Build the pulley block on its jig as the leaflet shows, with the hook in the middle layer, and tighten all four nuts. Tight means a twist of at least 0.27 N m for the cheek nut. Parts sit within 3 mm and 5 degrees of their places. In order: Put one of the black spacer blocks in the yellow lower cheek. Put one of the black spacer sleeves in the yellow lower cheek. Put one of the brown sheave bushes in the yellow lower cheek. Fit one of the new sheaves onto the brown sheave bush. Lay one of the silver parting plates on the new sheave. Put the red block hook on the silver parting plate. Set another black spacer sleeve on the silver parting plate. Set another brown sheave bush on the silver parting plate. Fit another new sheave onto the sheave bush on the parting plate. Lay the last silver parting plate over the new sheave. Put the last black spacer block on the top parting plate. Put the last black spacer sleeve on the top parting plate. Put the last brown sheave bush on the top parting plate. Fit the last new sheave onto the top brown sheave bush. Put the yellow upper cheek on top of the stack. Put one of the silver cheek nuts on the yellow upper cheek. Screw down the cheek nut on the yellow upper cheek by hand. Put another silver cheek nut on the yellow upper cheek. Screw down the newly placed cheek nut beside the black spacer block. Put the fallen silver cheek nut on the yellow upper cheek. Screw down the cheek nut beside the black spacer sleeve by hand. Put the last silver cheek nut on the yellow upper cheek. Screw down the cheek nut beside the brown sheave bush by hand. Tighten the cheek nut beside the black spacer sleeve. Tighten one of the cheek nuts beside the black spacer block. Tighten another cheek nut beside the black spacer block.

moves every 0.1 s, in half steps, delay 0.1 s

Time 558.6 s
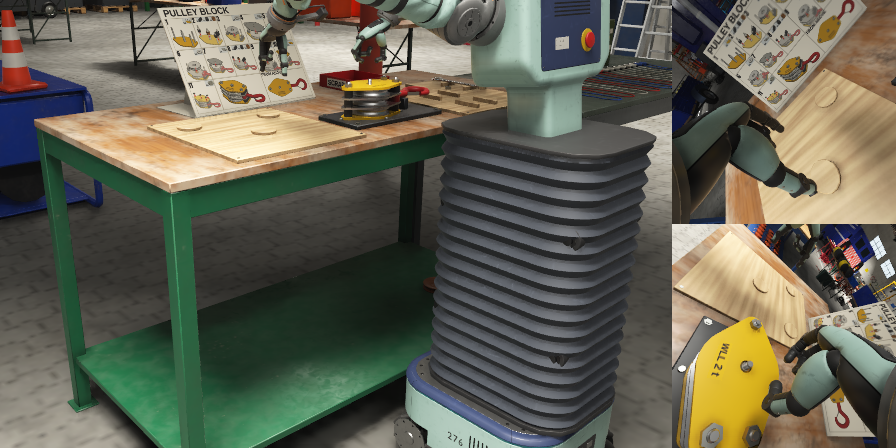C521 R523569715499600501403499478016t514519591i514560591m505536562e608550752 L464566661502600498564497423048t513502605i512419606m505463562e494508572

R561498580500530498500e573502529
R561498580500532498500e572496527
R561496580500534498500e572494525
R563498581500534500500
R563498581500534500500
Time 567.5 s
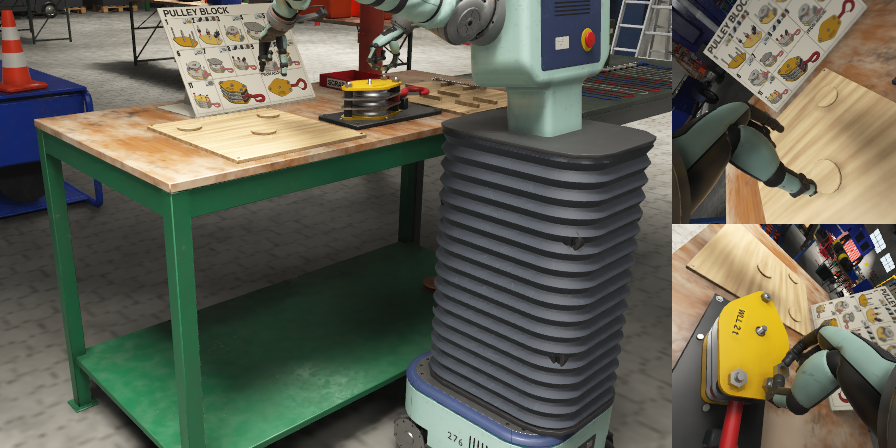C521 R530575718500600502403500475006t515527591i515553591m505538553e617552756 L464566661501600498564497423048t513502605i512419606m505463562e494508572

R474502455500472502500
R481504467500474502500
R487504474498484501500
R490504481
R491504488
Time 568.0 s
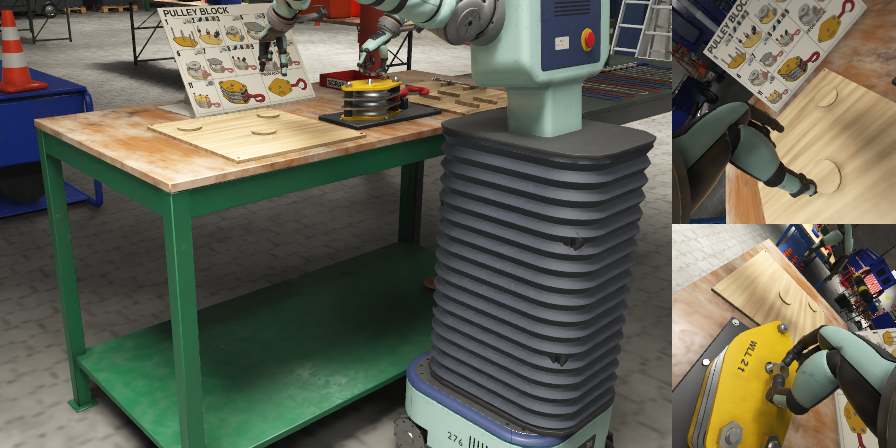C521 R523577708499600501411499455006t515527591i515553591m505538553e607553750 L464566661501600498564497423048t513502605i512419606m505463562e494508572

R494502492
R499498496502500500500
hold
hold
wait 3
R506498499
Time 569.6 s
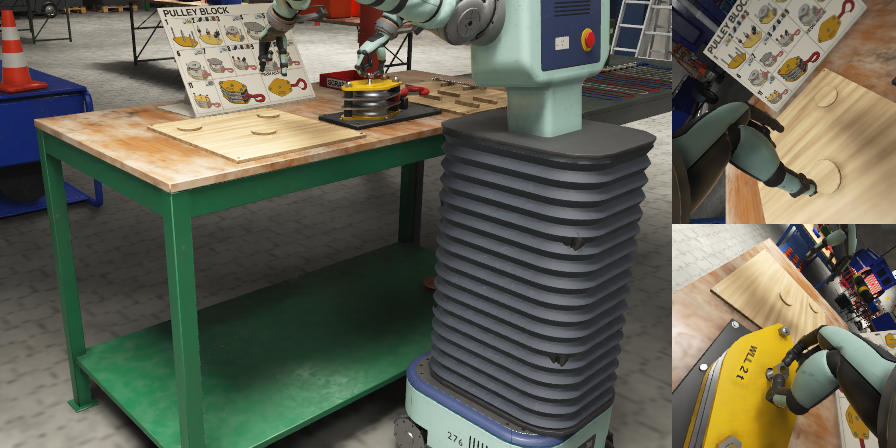C521 R522577707499600501411500455006t515527591i515553591m505538553e605554749 L464566661502600498564497423048t513502605i512419606m505463562e494508572

R502500499
hold
R504500499
R504502501
R502502500
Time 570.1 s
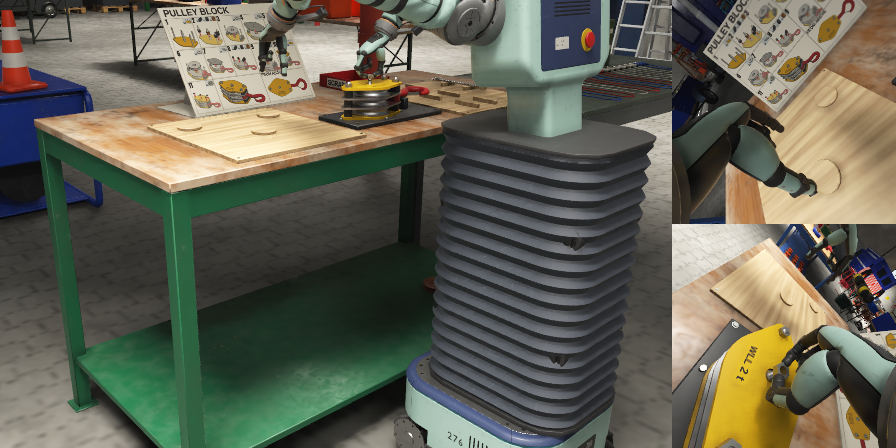C521 R522578706499600501411500455006t515527591i515553591m505538553e605554749 L464566661502600498564497423048t513502605i512419606m505463562e494508572

R502502500
R504504501
R504504499
R502502499
R502500500
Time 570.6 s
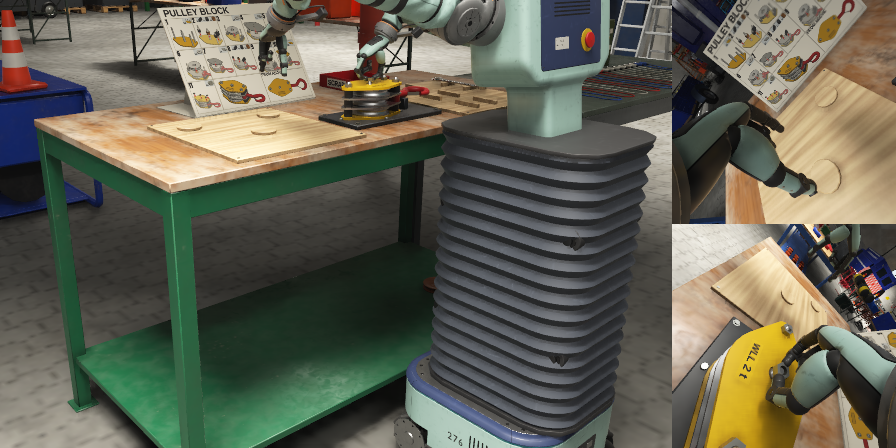C521 R522580706499600501411500455006t515527591i515553591m505538553e605555748 L464566661502600498564497423048t513502605i512419606m505463562e494508572

hold
hold
R502500499t500502499i500498499
R501502502t500501500i500499500
R496502516t500499500i500501500
R488500524t500498500i500502500
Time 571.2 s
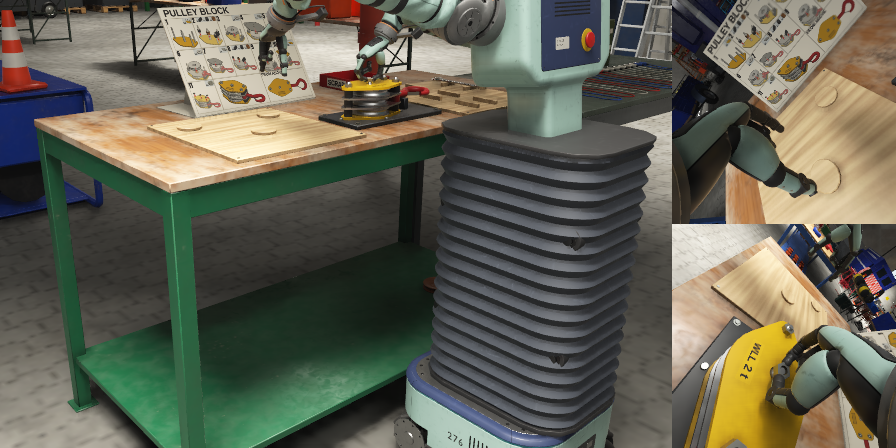C521 R521580707499600501411500455006t515526591i515553591m505538553e605555748 L464566661501600498564497423048t513502605i512419606m505463562e494508572

R484500498t500497500i500503500
R492498465t500496500i500504500m500499503
R517498461m500500505
R542496471t503499499m500499505
R539494499t506500499
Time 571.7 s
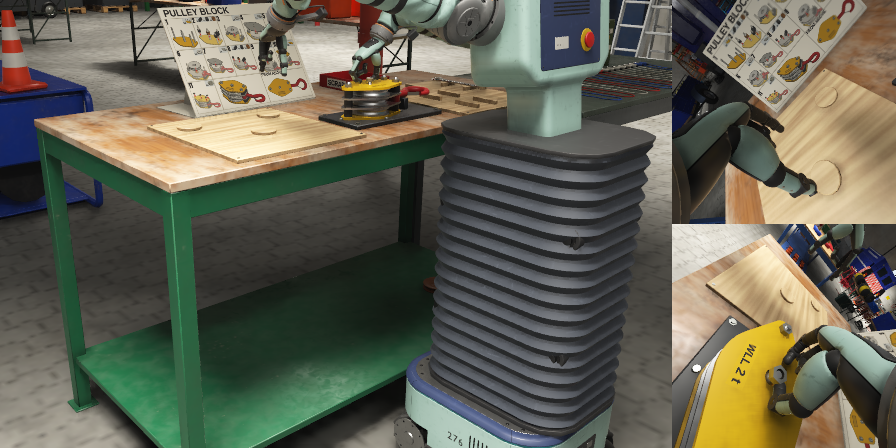C521 R521581705499600501411500455013t511521592i515557591m505538556e605556748 L464567662502600498564497423048t513502605i512419606m505463562e495507572

R520494536500500500500i499500500m500499502
R488498540m500499503e502502500
R462500530t499500500e477500484
R466500496t499500500i500495499m500500502
R486498464i500499500m500500501
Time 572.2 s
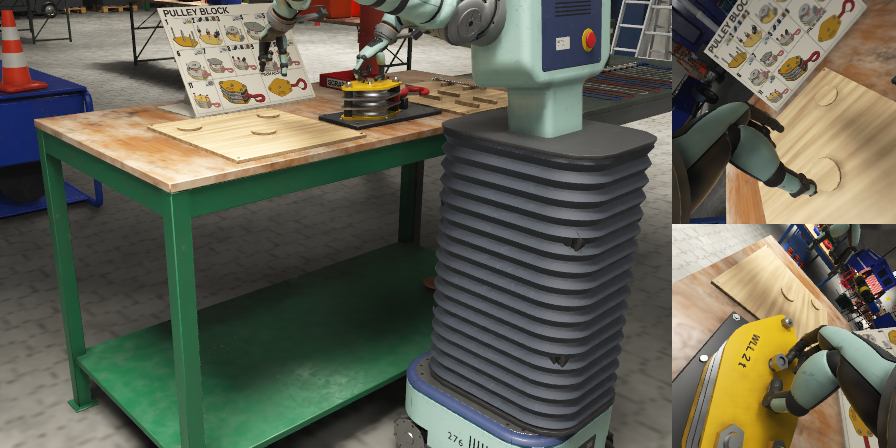C521 R520581710499600501411500455013t515521591i514558592m505536560e606556748 L464566660502600498564497423048t513502605i512419606m505463562e494508572

R520496459m500500501
R544494471m500500501
R541496501t505502499
R522498536
R488498540t501501500m500500501
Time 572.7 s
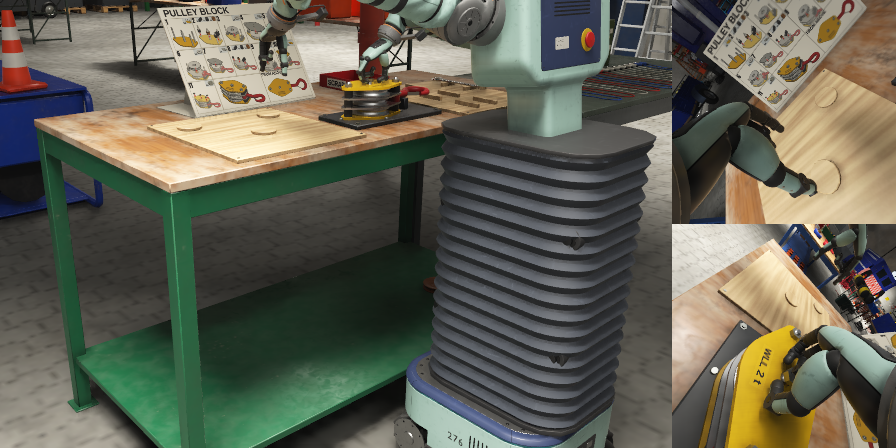C521 R525581705498600501411499455013t514521590i514558592m505536562e608556749 L464566661501600498564498423048t513502605i512419606m505463562e495507572

R464500533
R468500497i500495498
R486496462i500498499
R518494457
R544494469i500500501
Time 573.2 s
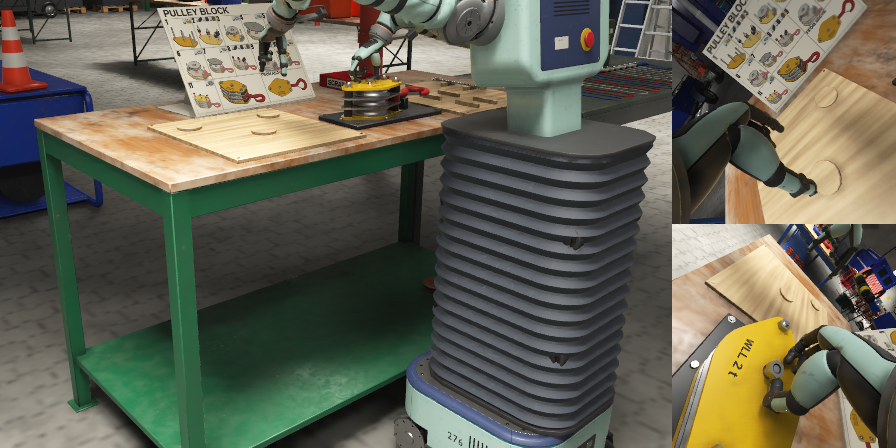C521 R518581707499600501411500455013t513520591i514557591m505536562e603555747 L464567662502600498564497423048t513502605i512419606m505463562e494508572

R540496503
R520498538e526508512
R488500540
R462500532
R465500500i500495498
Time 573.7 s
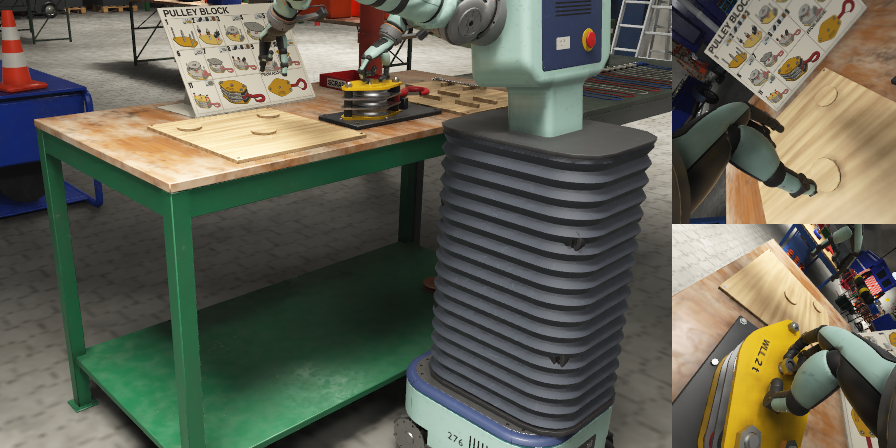C521 R523581708499600501411499455014t514522591i515562593m505536562e607556749 L464566660501600498564498423048t513502605i512419606m505463562e494508572

R483498465
R516496459
R542494469
R539496501i500501500
R520498538
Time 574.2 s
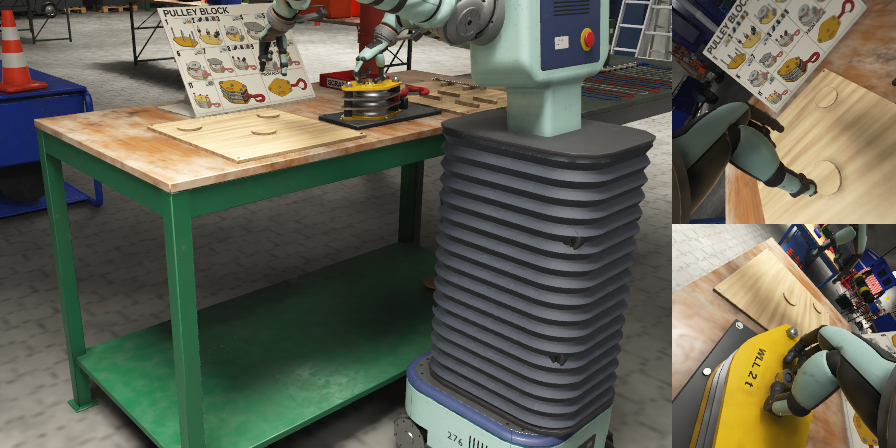C521 R522581703499600501411499455013t513520591i515557591m505536562e605556748 L464566661501600498564497423048t513502605i512419606m505463562e495507572

R487498540
R461498528i499497500
R466498494
R486496462
R518494459
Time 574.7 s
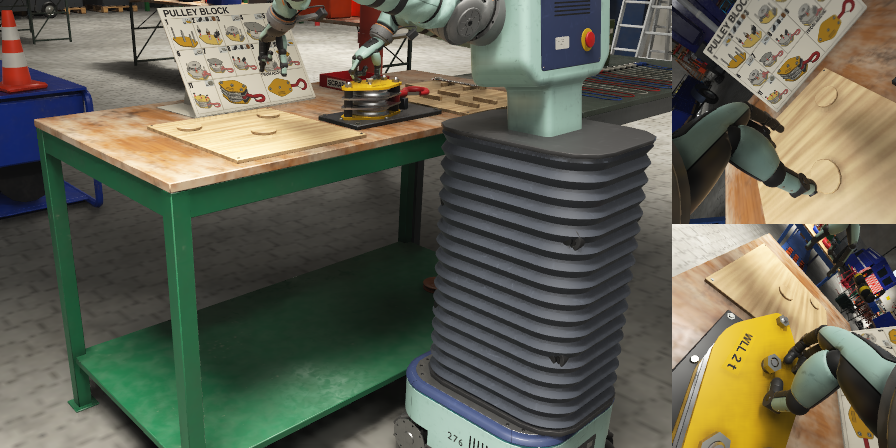C521 R518581707499600501411500455012t514522591i514557592m505536562e603555747 L464567661502600498564497423048t513502605i512419606m505463562e494508572

R542494471
R539496499t506503499
R521498534e523508514
R489498538t500500499e502504500
R466500533t499500500i500498499
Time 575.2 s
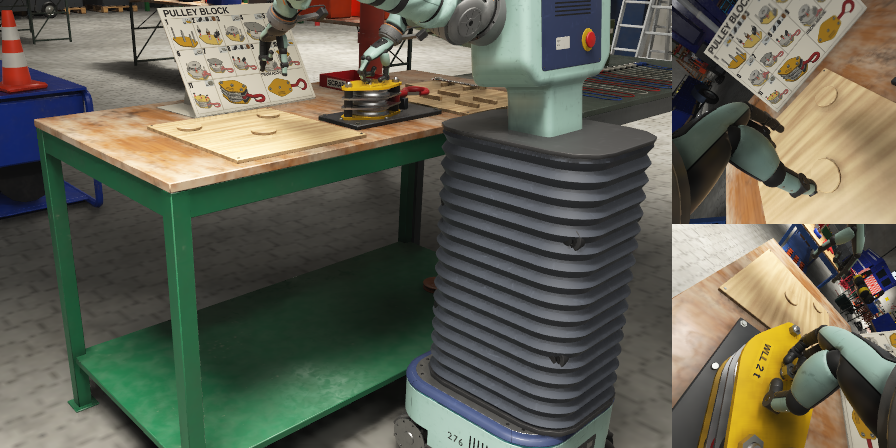C521 R524581707499600501411499455014t515522590i514561593m505536562e607556749 L464566660501600498564498423048t513502605i512419606m505463562e494508572

R475500519
hold
R502494499
hold
R501496494
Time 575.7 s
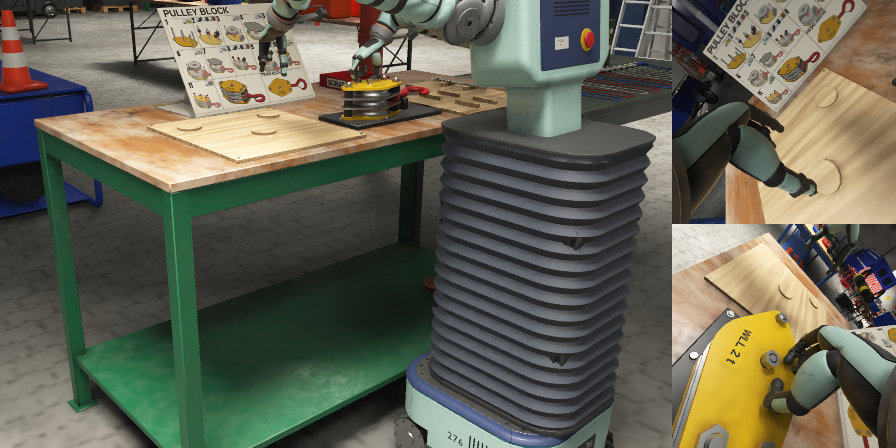C521 R519581710499600501411500455012t514522590i514557591m505536562e605555748 L464566661501600498564497423048t513502605i512419606m505463562e495507572

R495498476
R495498458
R519498461
R541496473
R539496501t507502499
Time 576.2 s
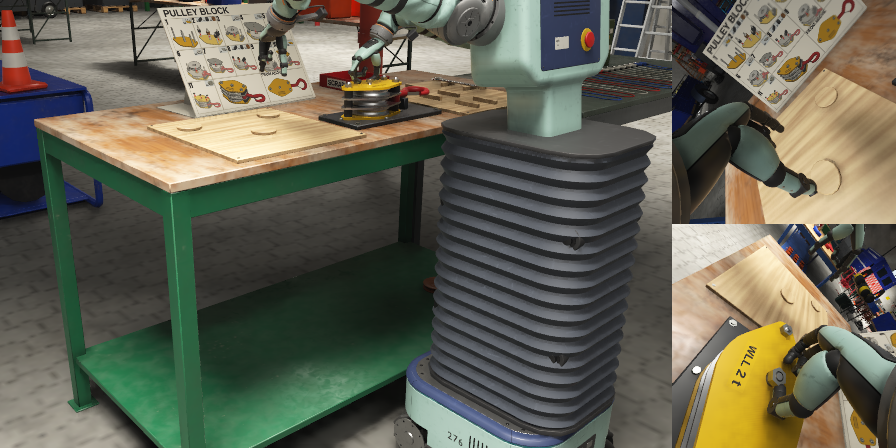C521 R520581705499600501411500455014t509520591i514557591m505536562e603556747 L464567662502600498564497423048t513502605i512419606m505463562e494508572

R520498536
R488500540t501500500
R463500528
R468498495t499500500i500496499
R488494462i500499500
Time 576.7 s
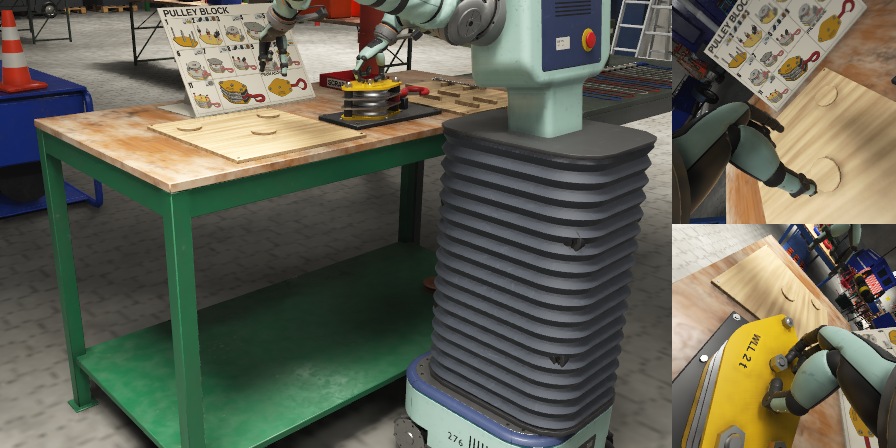C521 R520581709499600501411500455013t515521591i514558592m505536562e605555748 L464566661502600498564497423048t513502605i512419606m505463562e494508572

R520494459
R542494469
R537496498t505502499
R518498535e524508512
R487498540t501501500
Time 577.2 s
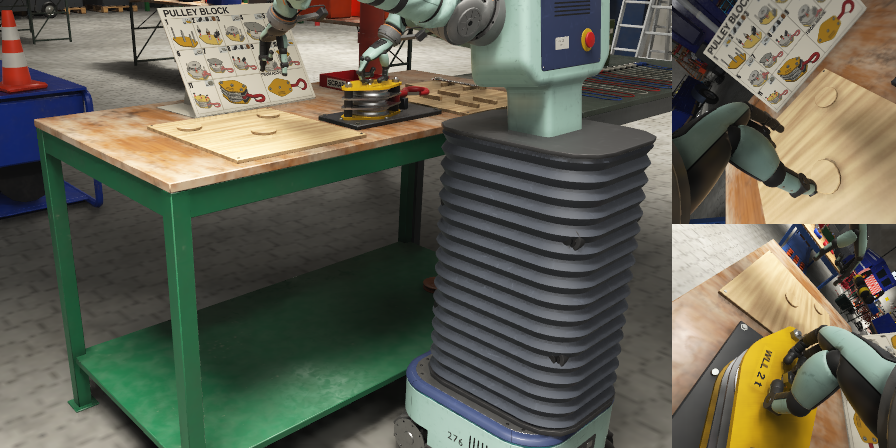C521 R524581704499600501411499455013t514521591i514557592m505536562e606556749 L464566661501600498564498423048t513502605i512419606m505463562e495507572

R462498532
R466498496t499500500i500496499
R486496462i500499500
R520494457
R544494469t503501500
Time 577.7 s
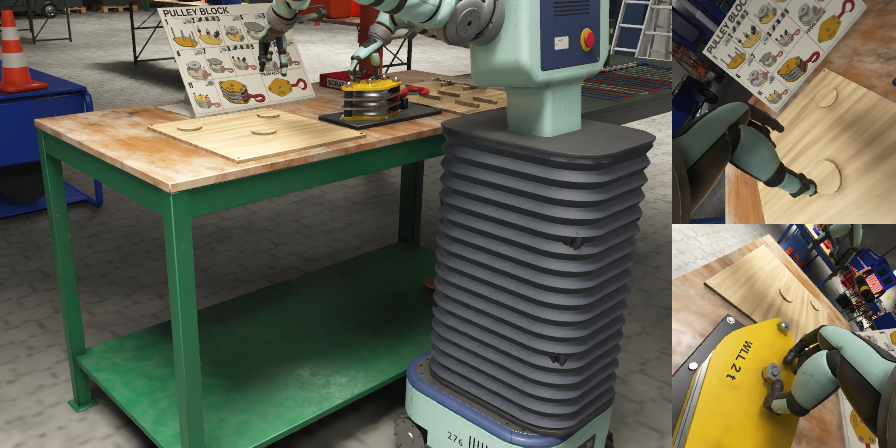C521 R518581707499600501411500455014t511520591i514557592m505536562e603555747 L464567662502600498564497423048t513502605i512419606m505463562e494508572

R539496499t507502499
R518498535
R487498540t501501500
R464500533
R468498497t499500500i500496499
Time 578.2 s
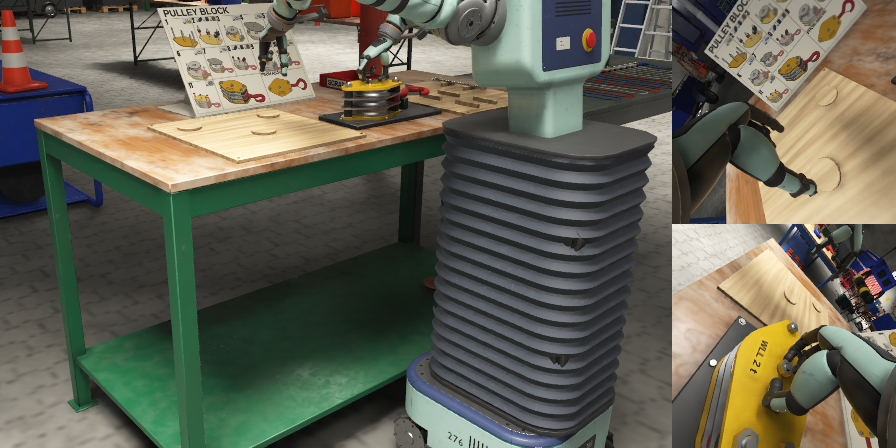C521 R523581708499600501411499455014t515522590i514560593m505536562e607555749 L464566660501600498564498423048t513502605i512419606m505463562e494508572

R484496463i500499499
R516494459
R542494471
R539496501t506502499
R518498535e526508512
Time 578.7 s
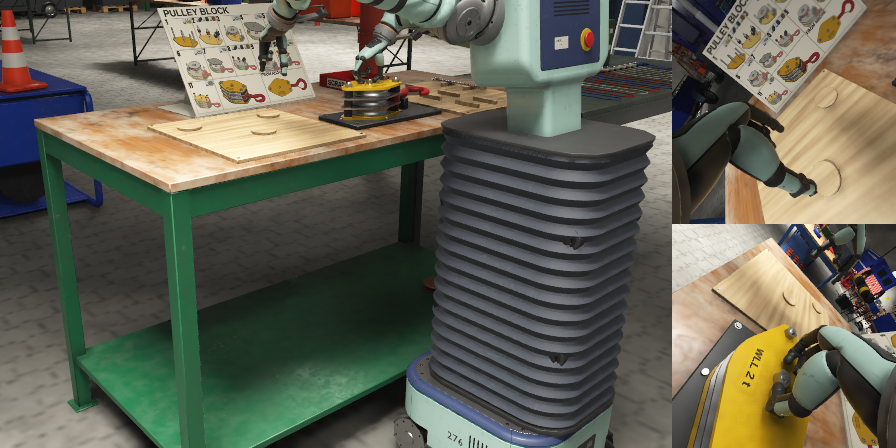C521 R523581704499600501411499455013t513521591i514557591m505536562e606555749 L464566661501600498564497423048t513502605i512419606m505463562e495507572

R488500540e502504500
R466502531t499500500e478496489
R470500495t499500500i500496500e470496481
R489496460i500499500
R520496457
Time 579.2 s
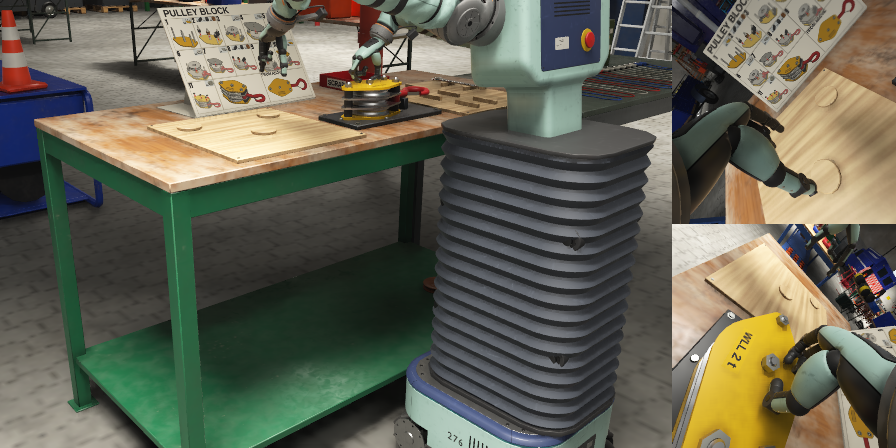C521 R518581708499600501411500455013t514521590i514557592m505536562e603555747 L464567662502600498564497423048t513502605i512419606m505463562e494508572

R544496471t503501500
R539496501t506502499
R518496535
R488498540t500501500
R464498533
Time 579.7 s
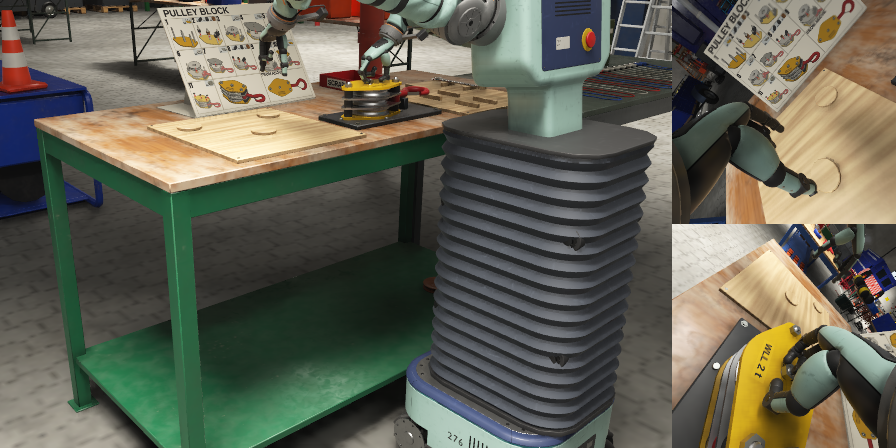C521 R525581706499600501411499455014t515521590i515560592m505536562e608556749 L464566660501600498564498423048t513502605i512419606m505463562e495508572

R468498495t499500500i500495499
R486496462i500499500
R516496457
R540496468
R539496501t507502499
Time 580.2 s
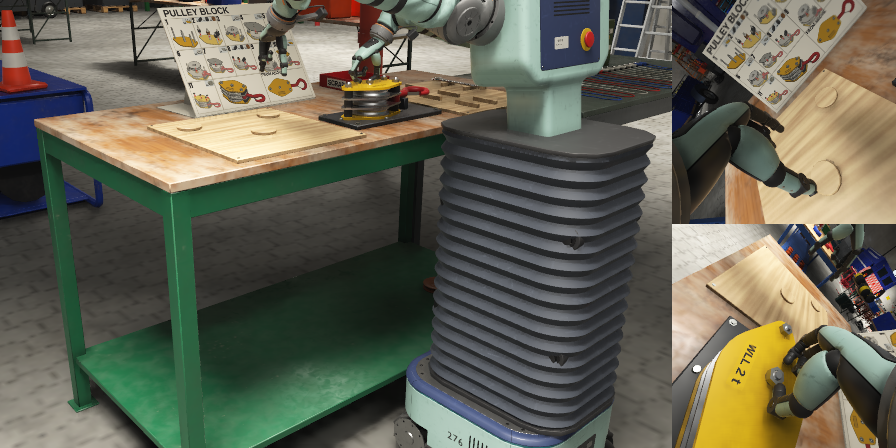C521 R520581705499600501411500455014t509520591i514557592m505536562e603555747 L464566662501600498564497423048t513502605i512419606m505463562e494507572

R522496538t503501500
R490498543t501500500
R465500537t499500500
R473500520i500495499
Re490506491
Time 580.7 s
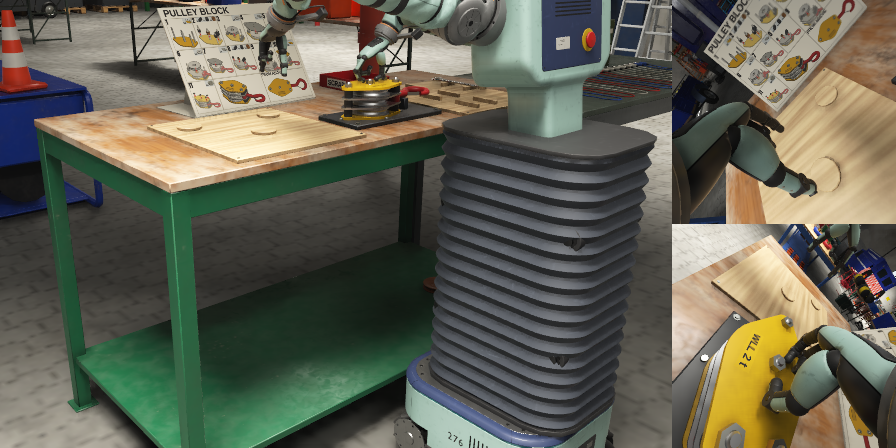C521 R521581710499600501411500455013t515521591i514558592m505536562e606554749 L464566661502600498564497423048t513502605i512419606m505463562e494508572

R502494499i500499500
hold
Ri500501500
hold
hold
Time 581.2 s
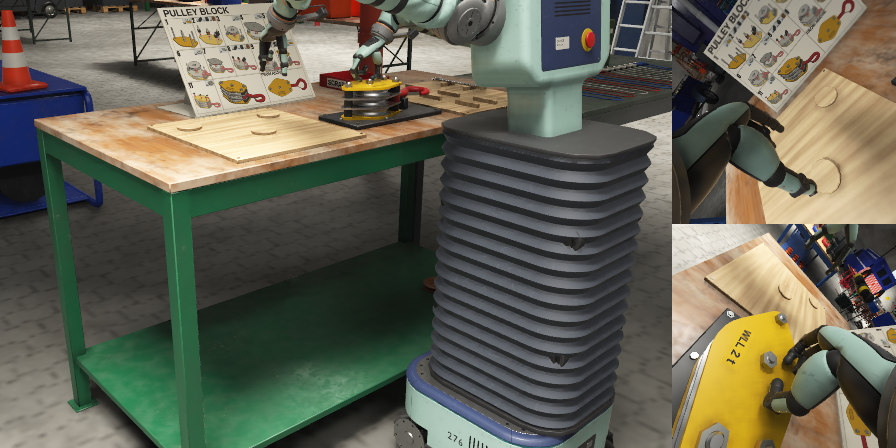C521 R519581711499600501411500455012t514522590i514557592m505536562e605555748 L464566661501600498564498423048t513502605i512419606m505463562e495507572

R502498500
hold
hold
R496496474
R494496455
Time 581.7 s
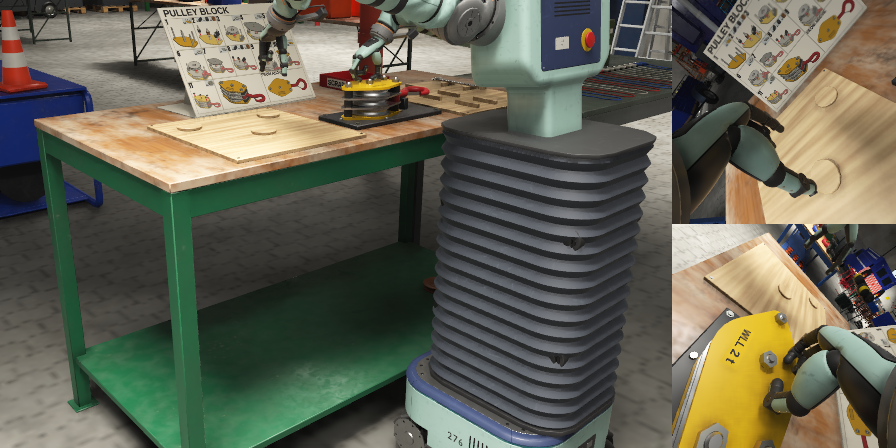C521 R519581709499600501411499455013t514522590i514558592m505536562e604555747 L464566661501600498564497423048t513502605i512419606m505463562e494508572

R517498461
R540498470
R537496498t507502499
R521496534
R491498539t501500500
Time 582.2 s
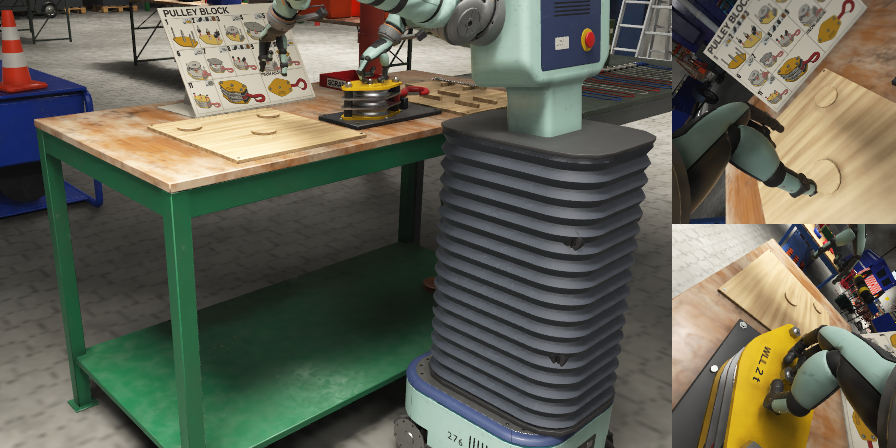C521 R524581705499600501411499455013t514521590i514558592m505536562e606556749 L464566661502600498564498423048t513502605i512419606m505463562e495507572

R468500530i500496499
R470498495
R486496462
R516494459
R540494470t502503499
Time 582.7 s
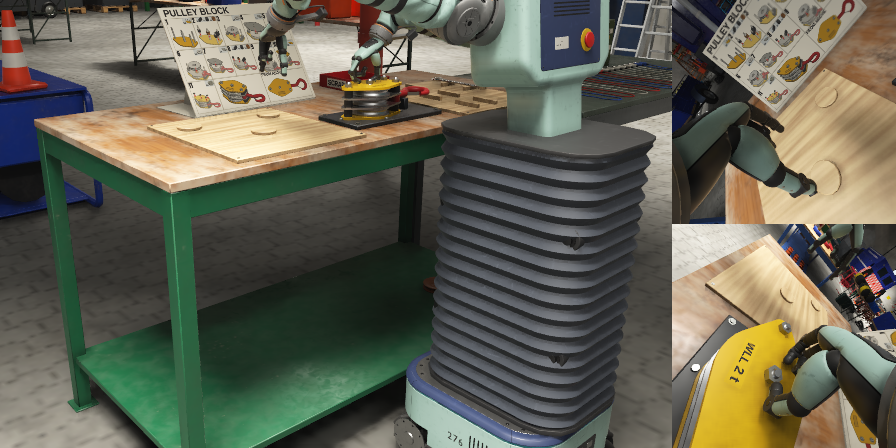C521 R519581706499600501411500455016t512518592i514557592m505536562e603554747 L464566662501600498564497423048t513502605i512419606m505463562e494508572

R536496504t502504498
R518498537t501502499
R488500540
R464500531
R468500497e470502479
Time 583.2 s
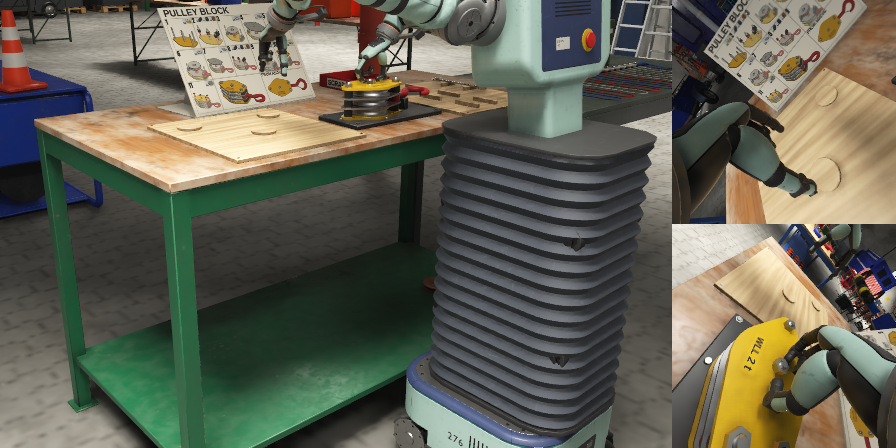C521 R520581709499600501411500455012t515522590i514558592m505536562e605554749 L464566661502600498564497423048t513502605i512419606m505463562e494508572

R486498464
R518496459
R540496468
R535496500
R518496537
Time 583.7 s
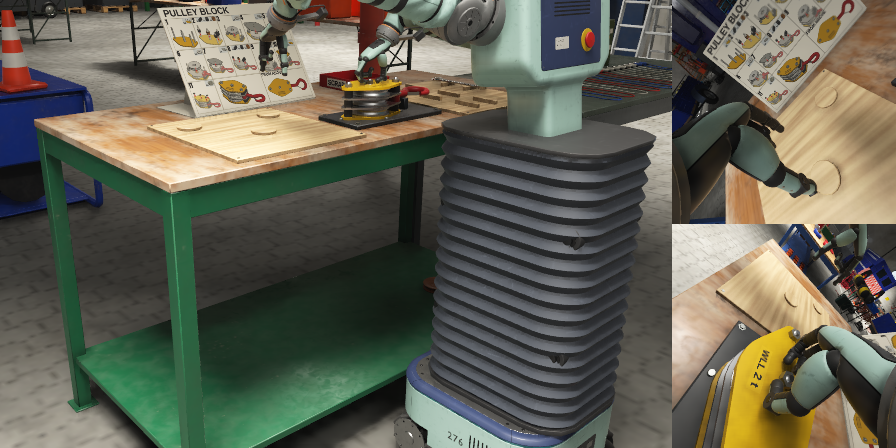C521 R523581703499600501411499455013t514521590i514557592m505536562e605555748 L464566661501600498564498423048t513502605i512419606m505463562e495507572

R488498540
R466498531i500497499
R483496502i500496499
R508496475i500499500
R514496477
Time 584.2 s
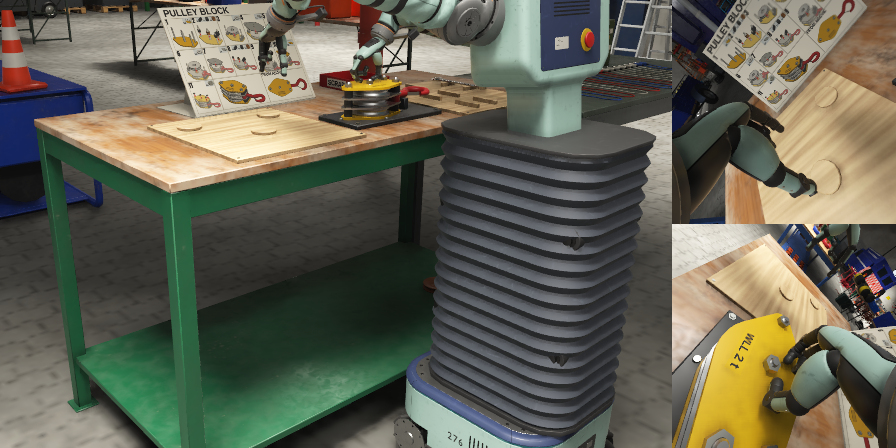C521 R520581708499600501411500455012t515522590i514557592m505536562e605555748 L464567661502600498564497423048t513502605i512419606m505463562e494508572

hold
R502496499
hold
R502498500t499497501i500503500
hold
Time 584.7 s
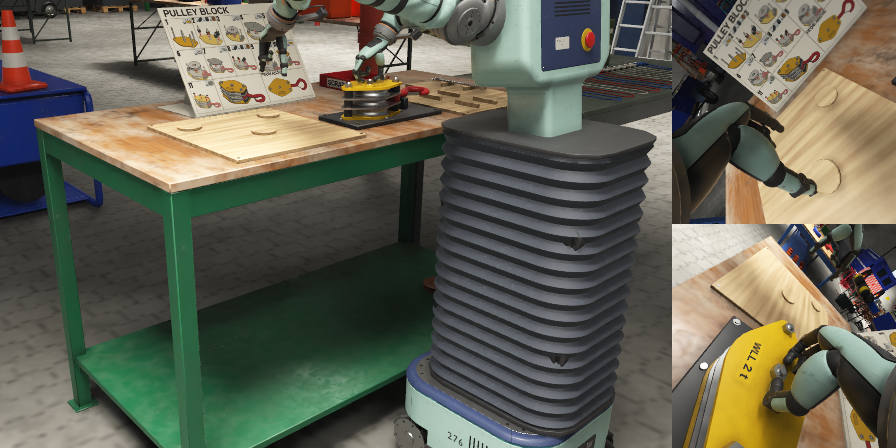C521 R521581706499600501411500455012t515522590i514557592m505536562e605555748 L464566661502600498564497423048t513502605i512419606m505463562e494508572

Rt499497500
hold
R502498499500496500500
R502498500500474500500
R504496501500452500500
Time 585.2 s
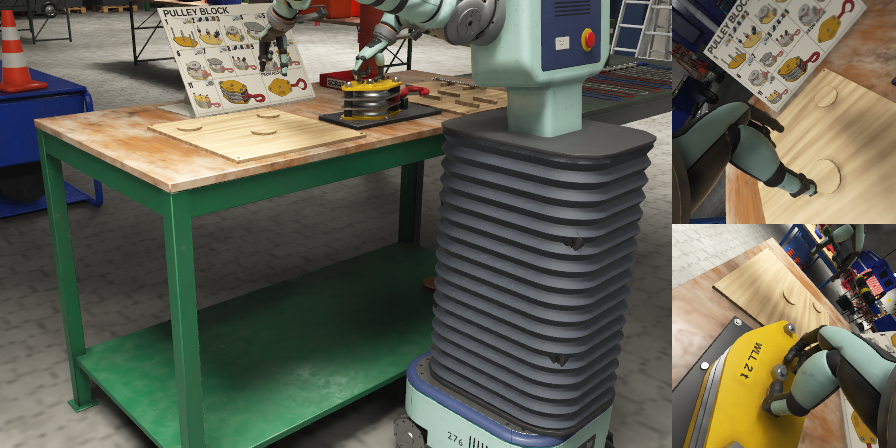C521 R521581706499600501413500452016t514519590i514560592m505536562e605555748 L464566661501600498564497423048t513502605i512419606m505463562e494508572

R504496501500444500500e481502485
R502496499500446500500
R502498499500466502500
hold
R504496499500498500500
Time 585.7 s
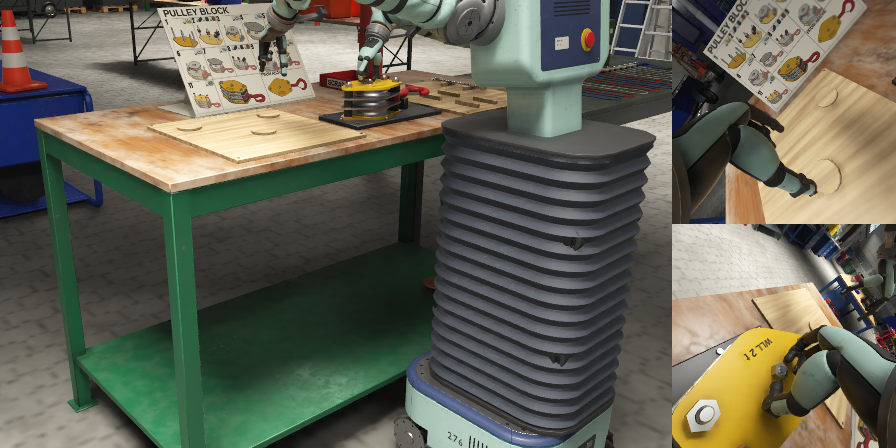C521 R521581706498600500439499420016t514519590i514560592m505536562e601555746 L464566661502600498564497423048t513502605i512419606m505463562e494508572

hold
hold
Rt500502500i500497500
Rt501505500i501495500
hold
Ri501495500
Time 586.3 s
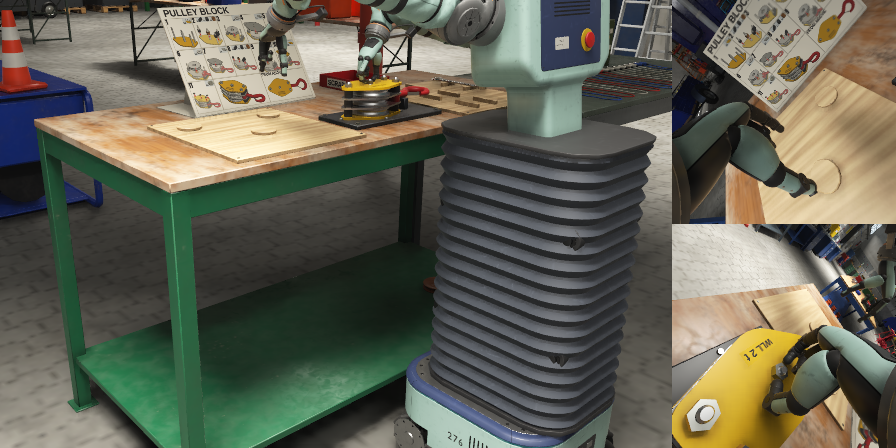C521 R521581706498600500440499420012t514521590i515557592m505536562e601554746 L464566661502600498564497423048t513502605i512419606m505463562e494508572

R504498501i500495500
Rt500501500i500495500
Rt500502500i500499500
Rt500503500
Rt500504500
Rt500504498i501493497
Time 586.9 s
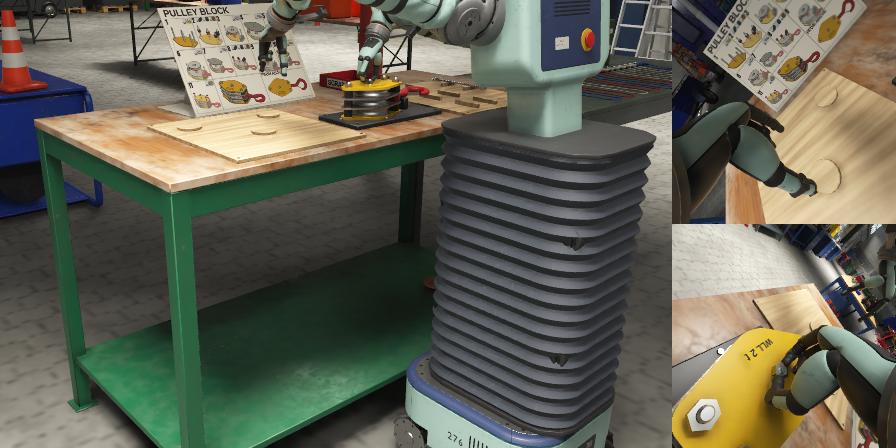C521 R521581706498600500440499420006t515525590i515553592m505536562e601554746 L464566661502600498564497423048t513502605i512419606m505463562e494508572

Rt502516491i504482489m500500498
Rt504525483i506474479m500500497
Rt504527480i507473476
Rt504528479i507472476m500500497
Rm500500497
Ri507472475
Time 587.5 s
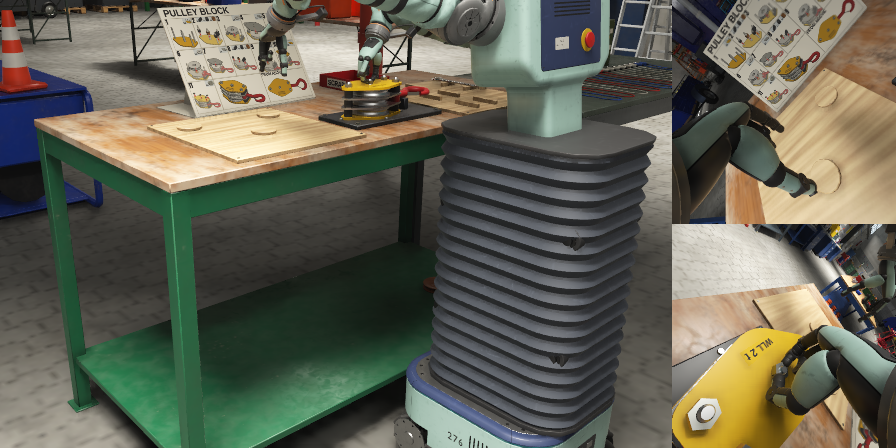C521 R521581706498600500440499420004t515527590i515552592m505536559e601554746 L464566661502600498564497423048t513502605i512419606m505463562e494508572

R502498499500508500500m500500497
R502498499500518500500
R502500499500526500500
R502500500500528500500t505527478m500500498
R502498500500528500500
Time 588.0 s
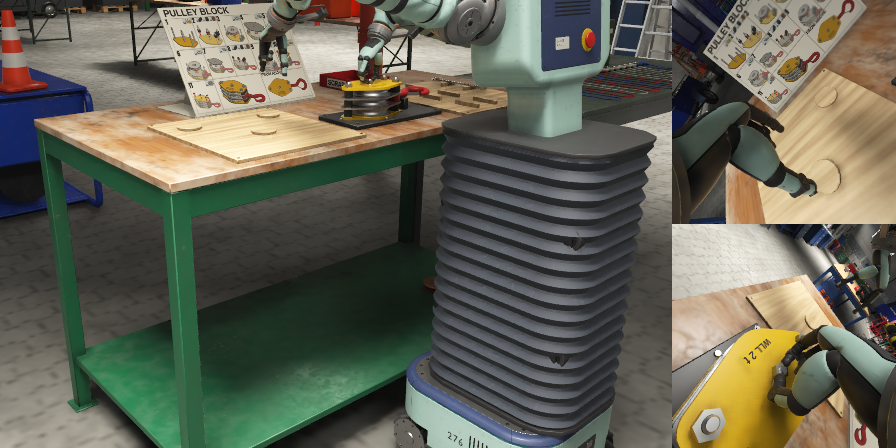C521 R521581706499600501429500430004t513528591i515552592m505536555e603555747 L464566661501600498564498423048t513502605i512419606m505463562e494508572

R502498500500528500500
R502498500500524500500m500501499
R502498500500518500500
R502498500500494500500
hold
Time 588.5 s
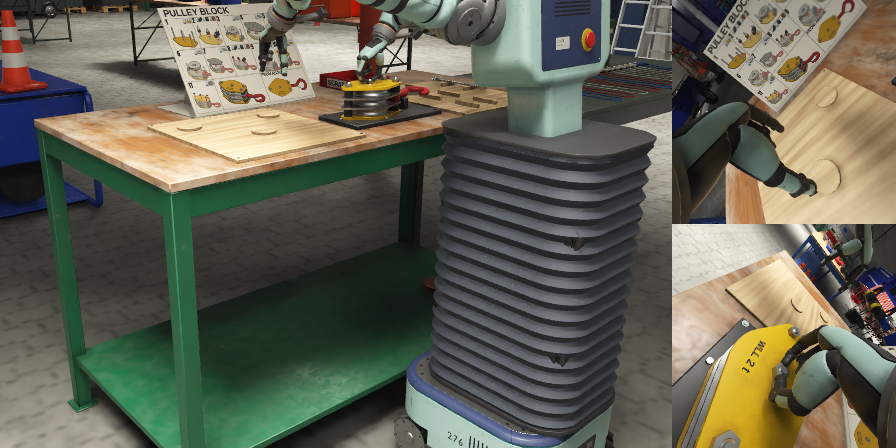C521 R521581706499600501417500444004t512528591i515553593m505537553e604554748 L464566661501600498564497423048t513502605i512419606m505463562e494508572

hold
hold
R502498499500502500500
R502498499500504500500
R502496499500508500500
R502496499500514500500
